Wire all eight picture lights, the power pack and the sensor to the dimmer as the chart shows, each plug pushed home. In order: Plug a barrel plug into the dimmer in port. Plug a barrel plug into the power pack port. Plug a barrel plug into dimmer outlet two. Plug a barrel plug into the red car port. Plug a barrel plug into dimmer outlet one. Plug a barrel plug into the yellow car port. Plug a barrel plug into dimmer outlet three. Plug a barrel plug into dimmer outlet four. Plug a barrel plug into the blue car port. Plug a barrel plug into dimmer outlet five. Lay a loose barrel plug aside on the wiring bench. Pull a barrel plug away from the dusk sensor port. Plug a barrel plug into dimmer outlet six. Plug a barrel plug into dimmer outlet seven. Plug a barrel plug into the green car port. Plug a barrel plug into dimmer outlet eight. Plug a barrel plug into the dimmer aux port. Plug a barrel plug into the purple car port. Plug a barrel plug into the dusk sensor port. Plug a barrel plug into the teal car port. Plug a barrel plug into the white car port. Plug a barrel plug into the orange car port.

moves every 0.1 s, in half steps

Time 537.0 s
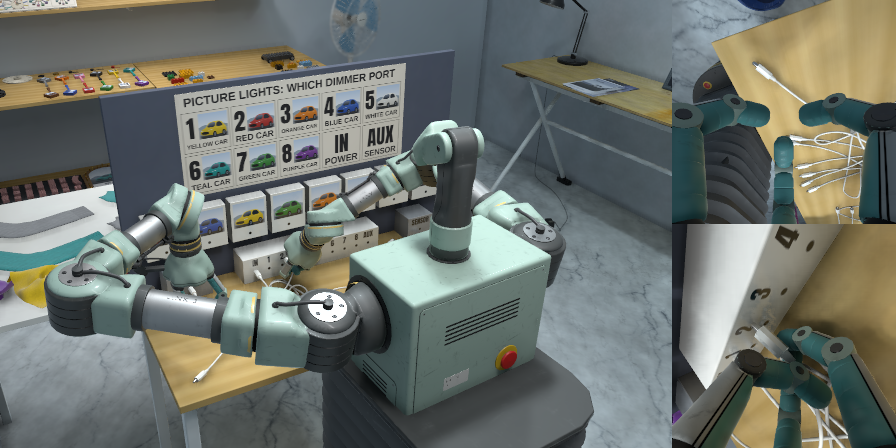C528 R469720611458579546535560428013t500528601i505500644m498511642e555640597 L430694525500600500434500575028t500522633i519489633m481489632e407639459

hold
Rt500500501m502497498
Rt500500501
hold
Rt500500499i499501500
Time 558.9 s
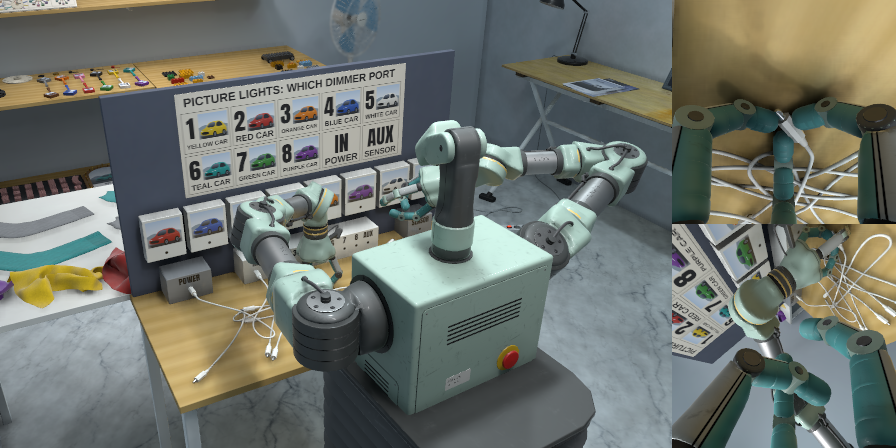C528 R530663591416549523498541409035t500528603i521512647m479512647e650637580 L487729604500600500599500488013t500516632i511492631m488493631e462653540

L499480498m503502499
L501476496
L501474496
L501474496i498502499m501502499
L501478496
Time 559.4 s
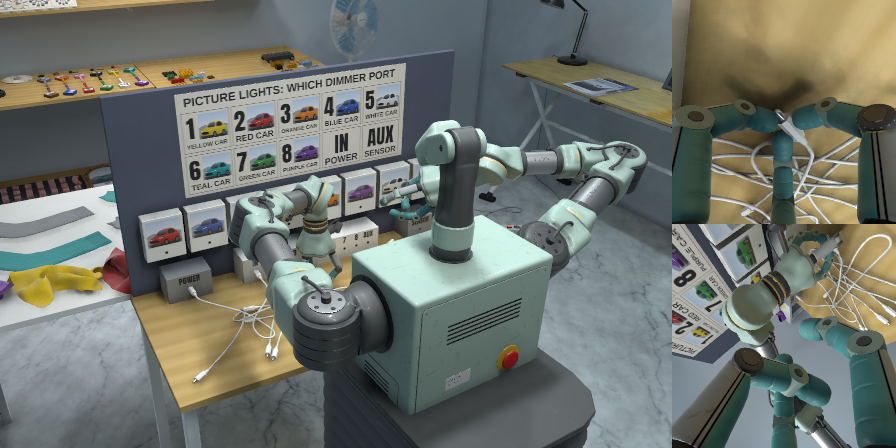C528 R530663591416549523498541409035t500528603i521512647m479512647e650637580 L487724604500600500599500488013t500516632i511492631m489493631e461650540

L501486496
hold
hold
hold
hold
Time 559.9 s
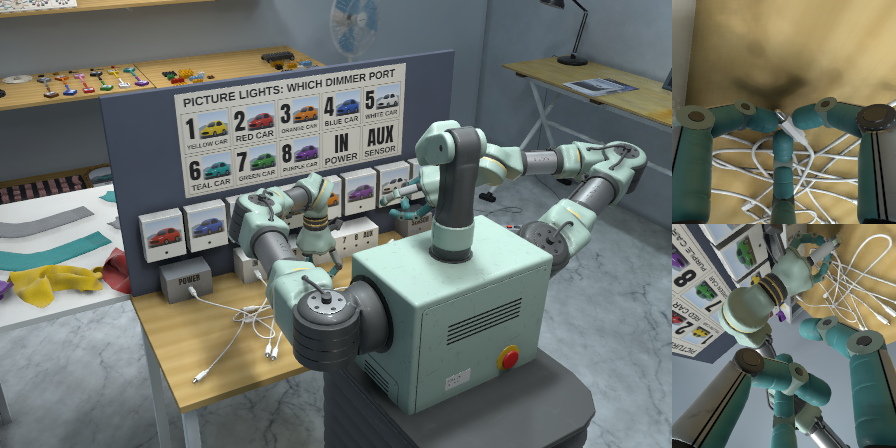C528 R530663591416549524498541409035t500528603i521512647m479512647e650637580 L487723604500600500599500488013t500516633i511492631m489493631e461649540

hold
hold
Li499502500m500501500
hold
L499496498i499502499
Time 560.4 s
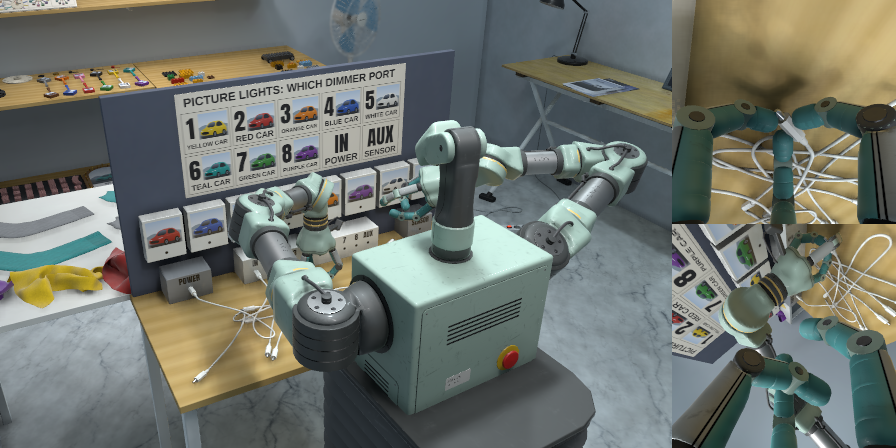C528 R530663591416549524498541409035t500528603i521512647m479512647e650637580 L487723604500600500599500488013t500516633i511492632m489493632e461649540

R491498496 L499484496
R477498493 L497466495
R461498489 L497444493500498500500
R450498486500500502500 L494430492500494500500
R444498483 L490422490500490498500
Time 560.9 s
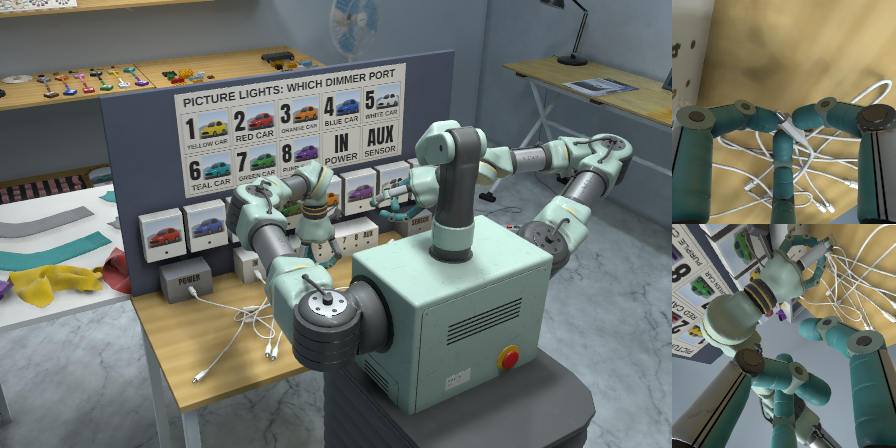C528 R523664590416549523498540409035t500528603i521512647m479512647e644634584 L487713604500600500600500490013t500516633i511492632m489493632e460644539

R443498481499502504500e436478538 L487420487501488496500
R443496481 L479424483500482490500
R443498481499502504500 L474432480499476485500
R440496482 L468442478499472479500
R440498484500500502500 L468448478499472477500
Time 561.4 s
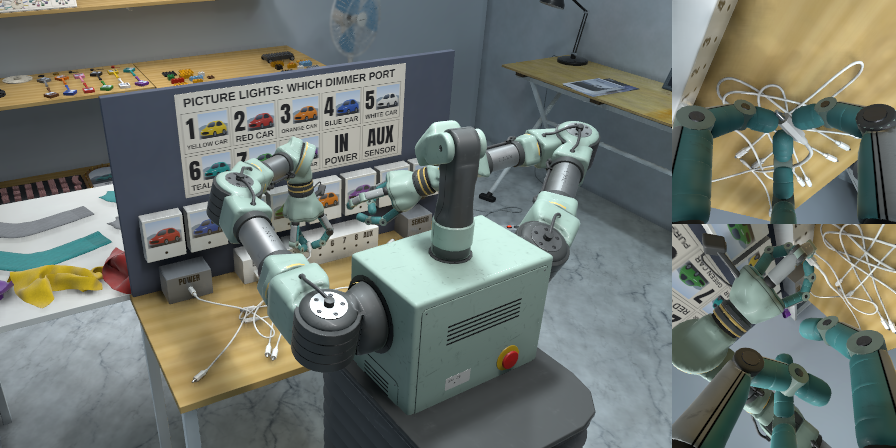C528 R510664586415547524496540408035t500528603i521512647m479512647e628630593 L482698600510599501599490506013t500516633i511492632m489493632e453635534

R442496485500500502500e430490527 L468454478502474476500
R442498485499500504500 L470456477503474476500
R442496483 L470460477506474475500
R442498483e430494519 L472460477506474475500
R442496483500500502500 L472462477506476473500
